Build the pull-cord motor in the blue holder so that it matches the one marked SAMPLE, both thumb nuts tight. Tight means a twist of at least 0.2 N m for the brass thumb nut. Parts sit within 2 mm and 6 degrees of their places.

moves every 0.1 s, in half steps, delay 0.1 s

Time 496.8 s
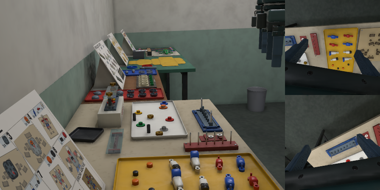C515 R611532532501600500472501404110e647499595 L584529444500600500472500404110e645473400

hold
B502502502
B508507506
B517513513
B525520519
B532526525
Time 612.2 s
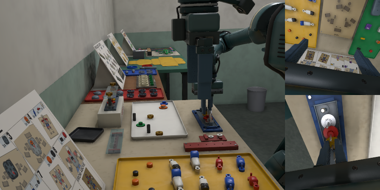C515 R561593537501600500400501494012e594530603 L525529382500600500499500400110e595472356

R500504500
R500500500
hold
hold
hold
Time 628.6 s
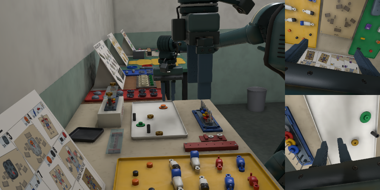C515 R521578536501600500400501500024e573529590 L525529382500600500499500400110e595473356

R416506488
R421508488
R429524489
R443544492
R465562495
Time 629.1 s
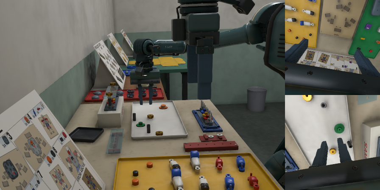C515 R500580533501600499400501499024e560530577 L525529382500600500499500400110e595472355

R486570499
R497564501
R502550501
R502532501
R502518501
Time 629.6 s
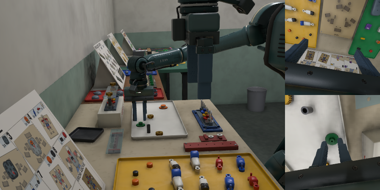C515 R495596532501600499400501499024e559536572 L525529382500600500499500400110e595472355

R500510500500498500500
R500506500
R500504500
R500502500
hold
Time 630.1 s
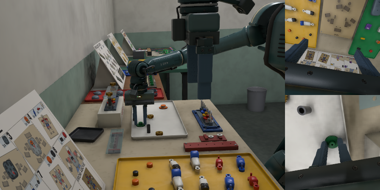C515 R495599532501600499400501498024e559537572 L525529382500600500499500400110e595472355

hold
R500500500500500500476
hold
hold
hold
hold
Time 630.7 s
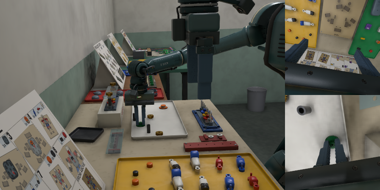C515 R495600532501600499400501498012e559537572 L525529382500600500499500400110e595472355

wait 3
R500490500
R501478498
R502460501
R502446501
R502434501
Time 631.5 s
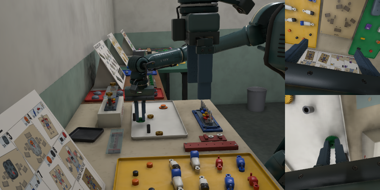C515 R496593532501600499400501499012e559535573 L525529382500600500499500400110e595472355

R506428502
R517428505
R531436508
R549452513
R562470516
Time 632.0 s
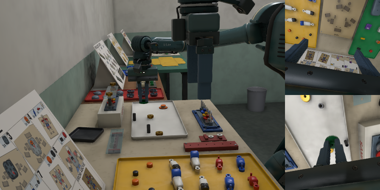C515 R501575534500600499400500498012e560528578 L525529382500600500499500400110e595472355

R571488517
R574498519
R576502519
R577502518
R577502518
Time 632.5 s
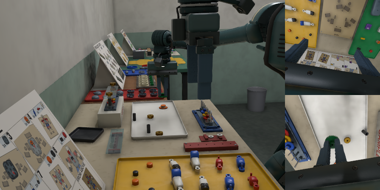C515 R520573539500600499400500498012e572527590 L525529382500600500499500400110e595472355

R575502517
R573502516
R572502518
R574502519
R574502519
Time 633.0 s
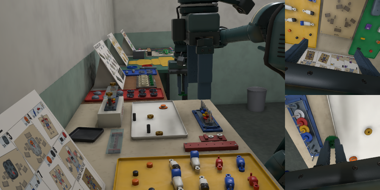C515 R540573544500600499400500498012e587525601 L525529382500600500499500400110e595472355

R571502517
R563502514
R553502512
R541500510
R528500507
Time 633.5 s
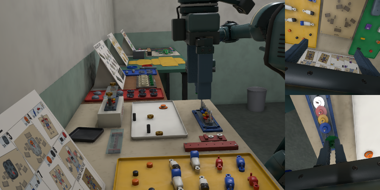C515 R557573548501600499400501498012e602520607 L525529382500600500499500400110e595472355

R516500504
R507502503
R506502502
R504500500
hold
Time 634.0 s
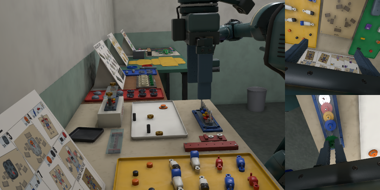C515 R561574549501600499400501498012e607518608 L525529382500600500499500400110e595472355

hold
hold
R499504502
R499510502
R501518503
R500522500500498500500
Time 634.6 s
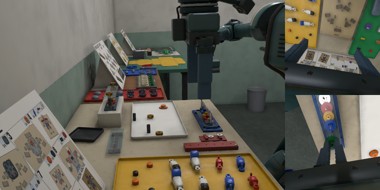C515 R561575549501600499400501498012e607518608 L525529382500600500499500400110e595472355

R499526502
R501528503500498500500
R502524501
R502520501
R500514500
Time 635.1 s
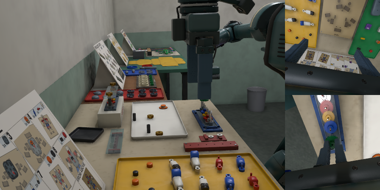C515 R561582550501600499400501497012e607519608 L525529382500600500499500400110e595472355

R500508500
hold
R500502500
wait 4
R498500499
hold
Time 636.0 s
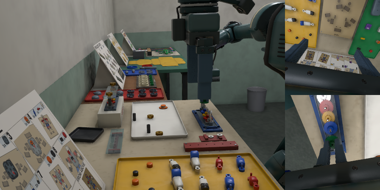C515 R561584550501600499400501497012e607520608 L525529382500600500499500400110e595472355

hold
R500502500
R500504500
hold
R501502498
R501504498
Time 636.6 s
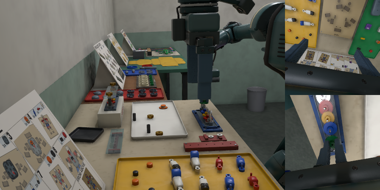C515 R561584549501600499400501497012e607520608 L525529382500600500499500400110e595472355

R500504500
R499504502
hold
R500504500
R500504500
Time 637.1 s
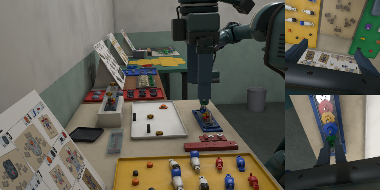C515 R561585549501600499400501497012e607520608 L525529382500600500499500400110e595472355

R500506500
R500508500
R500508500
R500508500
R500508500
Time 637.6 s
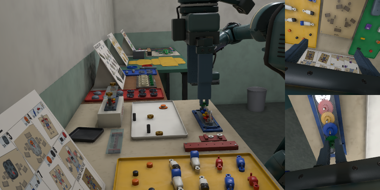C515 R561587549501600499400501497012e607521608 L525529382500600500499500400110e595472355

R501508498
R501506498
R500506500
hold
R500504500
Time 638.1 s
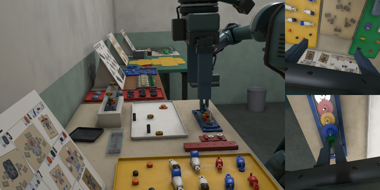C515 R561589549501600499400501497012e606522608 L525529382500600500499500400110e595472355

R500504500
R500506500
hold
R498504499
R498504499
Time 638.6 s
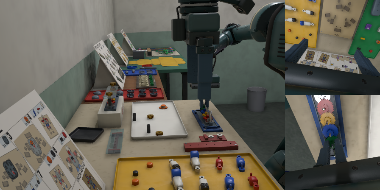C515 R561590549501600499400501497012e606522608 L525529382500600500499500400110e595472355

R500506500
hold
R500502500
hold
hold
R500500500500500500514
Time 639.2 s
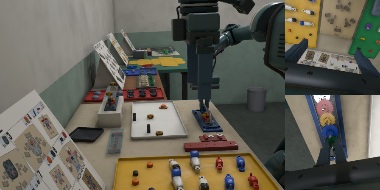C515 R561591549501600499400501497012e606522608 L525529382500600500499500400110e595472355

R500500500500500500512
hold
hold
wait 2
R500490500500500500512
R500478500
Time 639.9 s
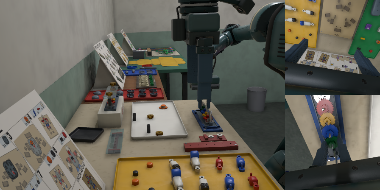C515 R561591549501600499400501497024e606522608 L525529382500600500499500400110e595472355

R498460499
R497446501
R486442514
R472448528
R456470541
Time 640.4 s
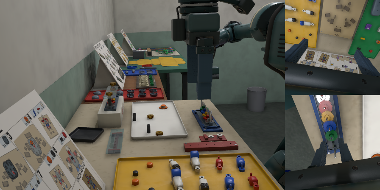C515 R560580550501600499400501497033e607519608 L525529382500600500499500400110e595472355

R443494551
R439506556
R441508556
R443508557
R443508557502502501500
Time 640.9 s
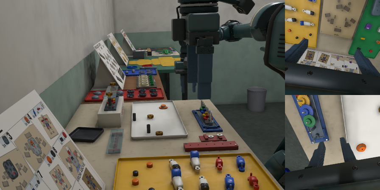C515 R545577563501600499400501497036e606519608 L525529382500600500499500400110e595472355

R441508556
R440508554
R443508553e472504493
R445512551499502502500
R454528546
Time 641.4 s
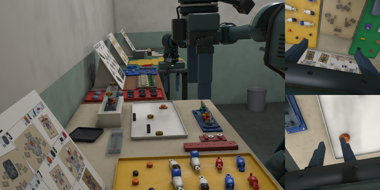C515 R529579578501600499400501498036e599521606 L525529382500600500499500400110e595473356

R464548535
R481562521
R495566507
R500558500
R501546498
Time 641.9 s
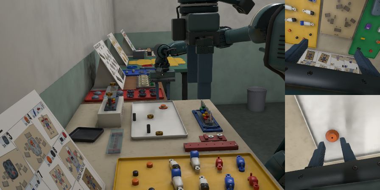C515 R521592586501600499400501499036e594526604 L525529382500600500499500400110e595473356

R500530500
R500516500
R500508500
R500506500
hold
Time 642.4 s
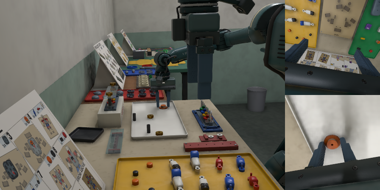C515 R521599586501600499400501499036e593528603 L525529382500600500499500400110e595473356

hold
R501500498
hold
hold
hold
R500500500500500500464
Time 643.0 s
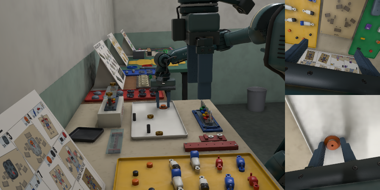C515 R522600586501600499400501499036e593528603 L525529382500600500499500400110e595473356

hold
hold
hold
hold
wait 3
R500490500
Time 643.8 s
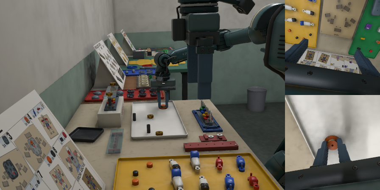C515 R522600586501600499400501499022e593528603 L525529382500600500499500400110e595473356

R499476502
R499460502
R502448501
R500434500
R501428498
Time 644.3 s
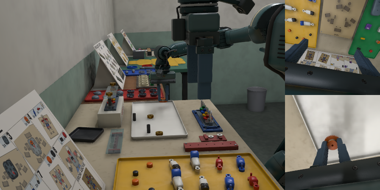C515 R522590586500600499400500499022e594526604 L525529382500600500499500400110e595473356

R511428489
R525434480
R541448467
R552464460
R561482455
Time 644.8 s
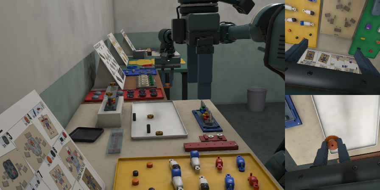C515 R528573581500600499400500499022e598521606 L525529382500600500499500400110e595473356

R563496454
R561500453
R560500453
R560500453
R560500453
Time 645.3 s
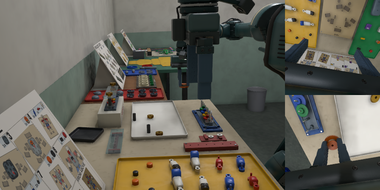C515 R545571568500600500400500499022e608517609 L525529382500600500499500400110e595473356

R556502456
R550502462
R541502467
R534502473
R522502483
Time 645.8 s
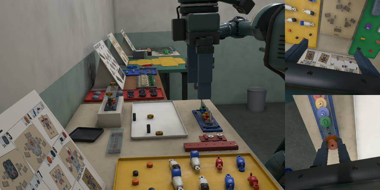C515 R559572558500600499400500499022e613515609 L525529382500600500499500400110e595473356

R510502491
R504502495
R503500497
hold
hold
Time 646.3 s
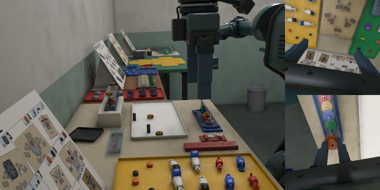C515 R561572556501600499400501499022e614515609 L525529382500600500499500400110e595473356

R500500500
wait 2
R500506500
R500512500500502500500
R500520500500504500500
R499526502500506500500
R499530502500506500500
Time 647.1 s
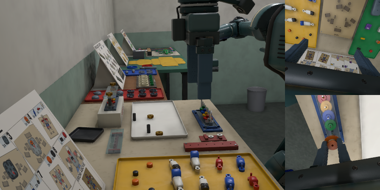C515 R561575556501600499400501501022e614515609 L525529382500600500499500400110e595473356

R500532500500504500500
R501528498500502500500
R501522498
R500514500
R500508500
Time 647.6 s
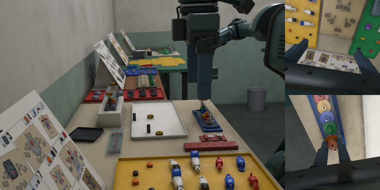C515 R561583556501600499400501503022e613517609 L525529382500600500499500400110e595473356

hold
hold
R500502500
hold
hold
hold
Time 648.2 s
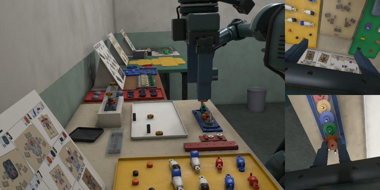C515 R561584556501600499400501503022e613517609 L525529382500600500499500400110e595473356

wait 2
R500502500
hold
R500504500
hold
R499504497
R499504497
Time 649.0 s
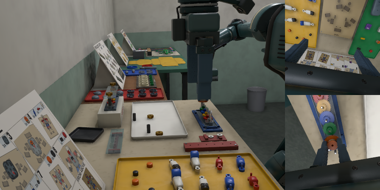C515 R561584556501600499400501503022e612517609 L525529382500600500499500400110e595473356

R500504500
hold
R500504500
R500506500
R500506500
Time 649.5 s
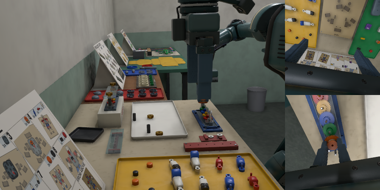C515 R561585555501600499400501503022e612518609 L525529382500600500499500400110e595473356

R498506499
R498506499
R500506500
R500506500
R500506500
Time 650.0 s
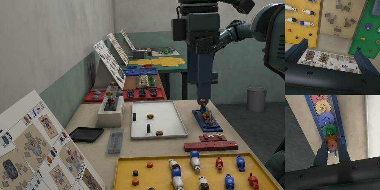C515 R561587556501600499400501503022e612518609 L525529382500600500499500400110e595473356

R500506500
hold
R500504500
R500506500
R498506499
